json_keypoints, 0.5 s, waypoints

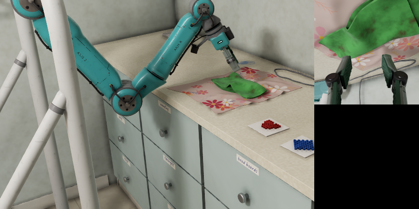R 900 -203 95, 42 -20 -89, 52 86 5, 48. Camera 35 -1389 600, 39 83 -40, 89 -46 -9
{"arm": {"points": [850.3, -179.4, 201.5, 882.7, -231.9, 93.1, 917.8, -173.8, 96.8]}}

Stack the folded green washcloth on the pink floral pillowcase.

{"arm": {"points": [827.5, -163.7, 184.6, 886.4, -193.3, 79.6, 886.4, -131.3, 80.5]}}
